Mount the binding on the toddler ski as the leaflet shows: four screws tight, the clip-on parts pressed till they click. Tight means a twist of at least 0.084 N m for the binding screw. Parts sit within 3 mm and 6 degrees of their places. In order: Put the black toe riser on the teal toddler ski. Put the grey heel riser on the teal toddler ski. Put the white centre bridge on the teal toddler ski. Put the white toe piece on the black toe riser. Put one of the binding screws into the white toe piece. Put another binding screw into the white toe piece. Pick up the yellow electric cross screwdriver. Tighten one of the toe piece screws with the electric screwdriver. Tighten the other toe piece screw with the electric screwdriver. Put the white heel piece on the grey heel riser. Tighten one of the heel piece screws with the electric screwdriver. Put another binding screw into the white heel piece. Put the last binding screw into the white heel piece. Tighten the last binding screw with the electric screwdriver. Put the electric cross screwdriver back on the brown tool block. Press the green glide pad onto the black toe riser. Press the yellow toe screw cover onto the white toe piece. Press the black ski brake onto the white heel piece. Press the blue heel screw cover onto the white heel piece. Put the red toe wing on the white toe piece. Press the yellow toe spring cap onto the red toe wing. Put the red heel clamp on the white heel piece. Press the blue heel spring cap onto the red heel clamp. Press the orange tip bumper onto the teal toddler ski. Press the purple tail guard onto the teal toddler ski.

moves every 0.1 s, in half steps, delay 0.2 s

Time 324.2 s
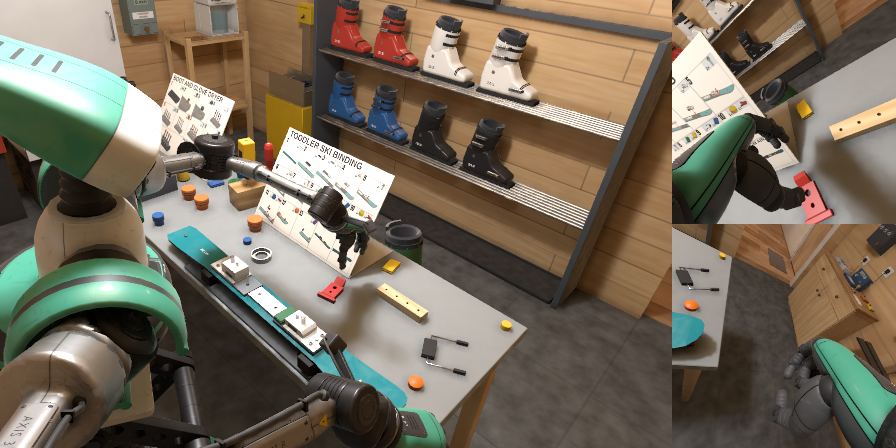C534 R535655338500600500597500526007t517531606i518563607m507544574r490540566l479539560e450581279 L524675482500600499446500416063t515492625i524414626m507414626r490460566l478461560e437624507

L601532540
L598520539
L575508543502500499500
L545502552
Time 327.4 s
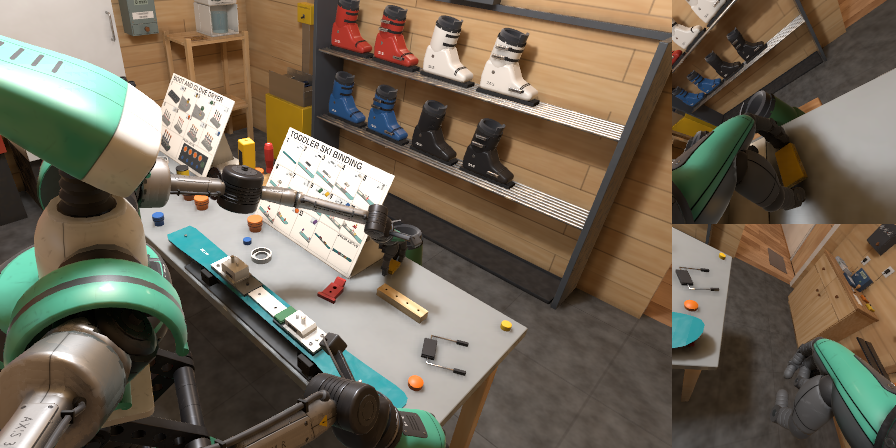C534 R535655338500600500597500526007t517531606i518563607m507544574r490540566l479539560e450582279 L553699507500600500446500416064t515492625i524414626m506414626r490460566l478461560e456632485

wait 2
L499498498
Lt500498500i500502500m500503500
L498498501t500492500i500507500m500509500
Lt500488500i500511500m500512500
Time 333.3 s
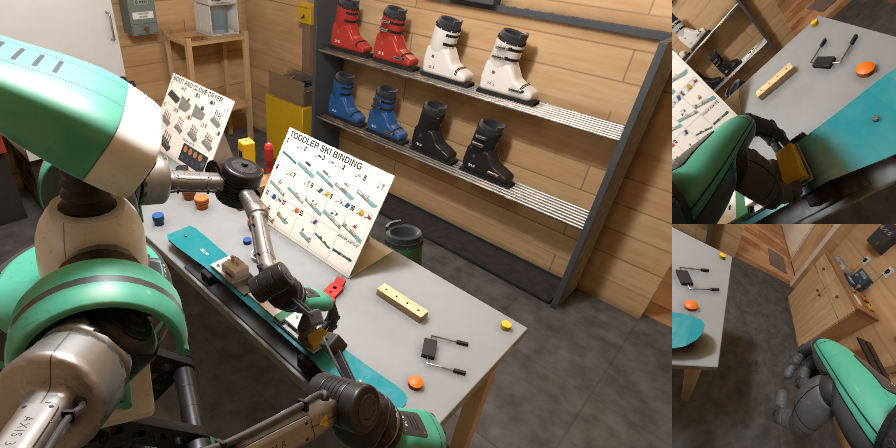C534 R535655338500600500597500526007t517531606i518563607m507544574r490540566l479539560e450582279 L502685426500600499429500430047t515484624i523423625m506423625r490458556l478459551e455630488

L500510500
hold
L500500500
hold
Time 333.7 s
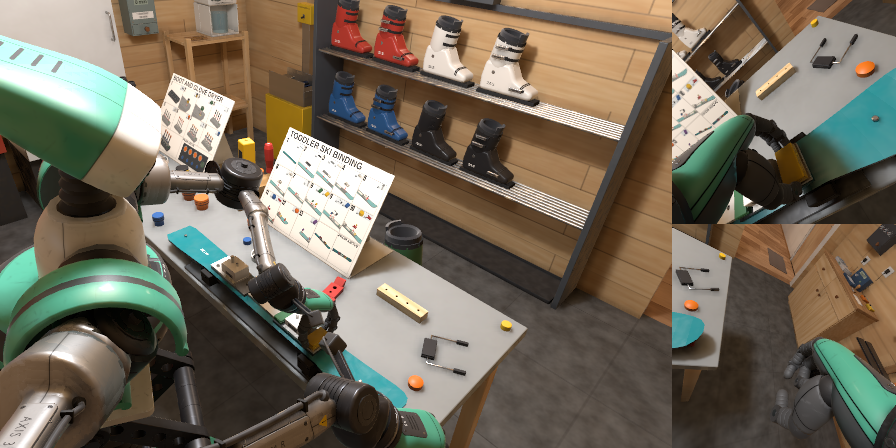C534 R535655338500600500597500526007t517531606i518563607m507544574r490540566l479539560e450581279 L503686426500600499429500430047t515485624i523423625m506423625r490457556l478458551e455630488

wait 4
L500500500
hold
hold
L500496500
hold
L500496500
hold
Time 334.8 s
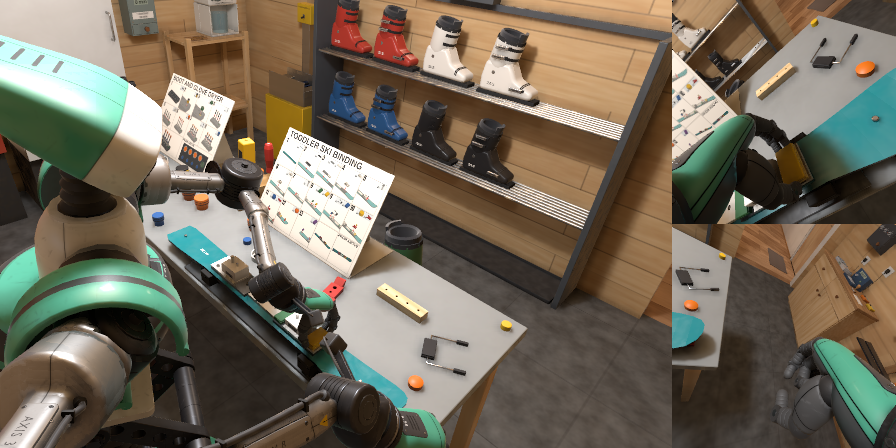C534 R535655338500600500597500526007t517531606i518563607m507544574r490540566l479539560e450582279 L503685426500600499429499430047t515485624i523423625m506423625r490457556l478458551e455630488

hold
L500498500
L500500500t501484497i500507499m500508498
Lt500494500i500502500m500503500
Lt500501500i500499500m500499500
Lt500501500i500499500m500499500
Lt500501500i500498500m500498500
Lt500502500i500498500m500498500
Lt500505500i500494500m500494500r500501501l500501501
Lt500504500i500495500r500501502l500500503
Lt500502500r500500505l500501504
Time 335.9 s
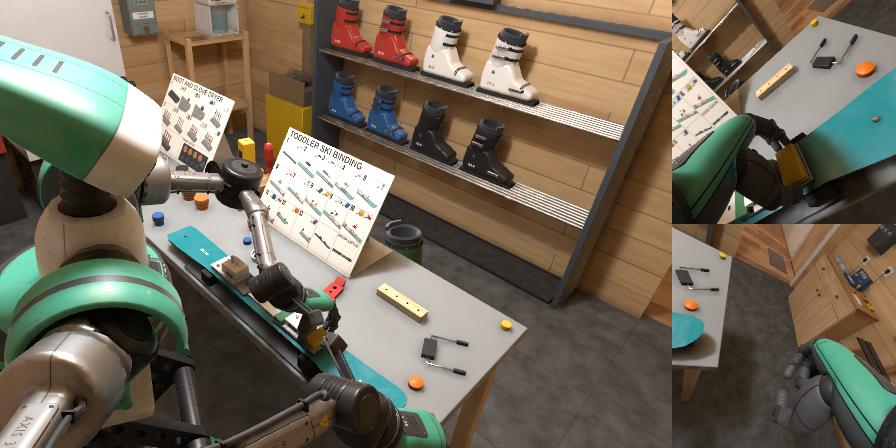C534 R535655338500600500597500526007t517531606i518563607m507544574r490540566l479539560e450582279 L503685426500600499429499430053t515488624i524420625m506420626r490457556l478458551e455630488

Lr500501504l501502506
L498498501r500502507
L498488501r500501505l501500502
L500478500r500500504l500500502
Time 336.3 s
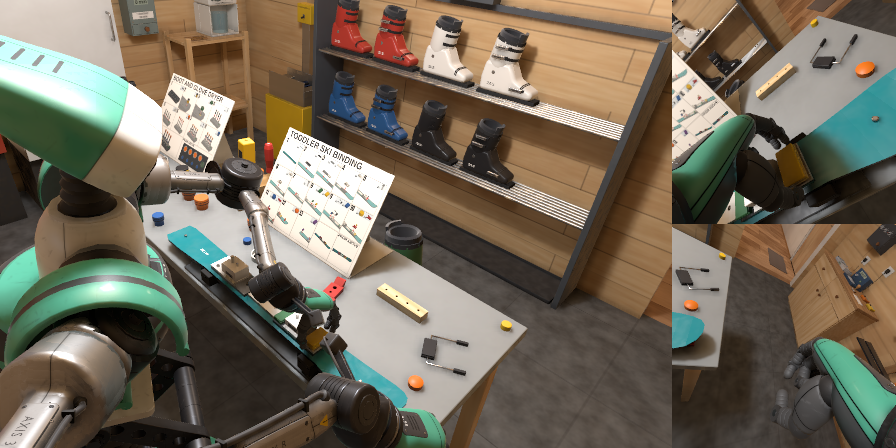C534 R535655338500600500597500526007t517531606i518563607m507544574r490540566l479539560e450582279 L503685426500600499429499430061t515491624i524416625m506416626r490459561l478460557e455630488

L500476500r500500502
L500480500
L500488500l501501501
hold
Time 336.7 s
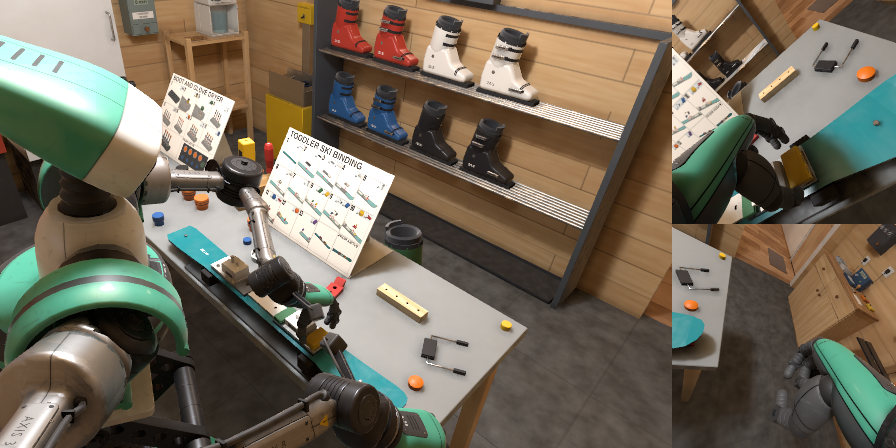C534 R535655338500600500597500526007t517531606i518563607m507544574r490540566l479539560e450582279 L502681426500600499429500430061t515491624i524416625m506416626r490460566l478460559e455629488

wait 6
Rt500499501i499501502
Rt501493508i498510511
Rt501481517i497526518
Rt499465516i497534513
Rt498466508i500527504
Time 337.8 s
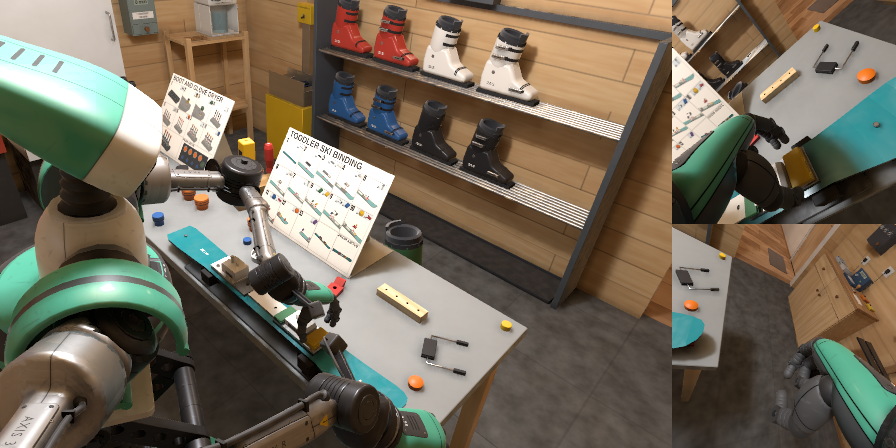C534 R535655338500600500597500526011t517529609i517566612m507544574r490540566l479539560e450582279 L503680426500600499429499430061t515491624i524416625m506416626r490460566l479461560e455628488

Rt498477500i501514499
Rt498490498i501508499
hold
hold
